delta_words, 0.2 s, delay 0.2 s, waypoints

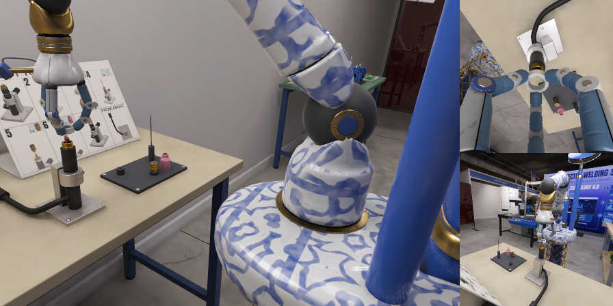R -328 240 670, 0 100 0, -6 0 100, 26, tips 0 -21 146, 18 11 146, -19 10 146. Camera 450, 3 38 92, 100 -7 0

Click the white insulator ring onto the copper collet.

R down 9 away 2 close 15t500515493i482489490m519490490
